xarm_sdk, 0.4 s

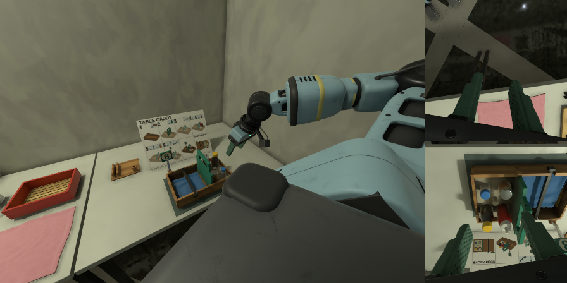R 295 -481 277, 35 -5 -94, 13 99 0, 61. L 406 322 267, 0 0 -100, 69 73 0, 33. Base. Head -50 33. Camera 67 -68 613, 54 -64 -55, -77 -64 0
right.set_servo_cartesian([295.4, -481.4, 276.5, -179.8, 20.6, 172.6])
right.set_gripper_position(470)
left.set_servo_cartesian([406.3, 322.0, 267.0, 179.8, 0.1, 136.6])
left.set_gripper_position(253)
base.move(0.0, 0.0, 0.0)
head.move(-50.0, 33.0)

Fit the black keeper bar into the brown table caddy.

right.set_servo_cartesian([288.1, -493.6, 281.1, -179.8, 20.2, 173.2])
left.set_servo_cartesian([406.6, 321.9, 267.1, 179.8, 0.1, 136.6])
base.move(0.1, -0.2, 0.0)
head.move(-49.9, 33.0)
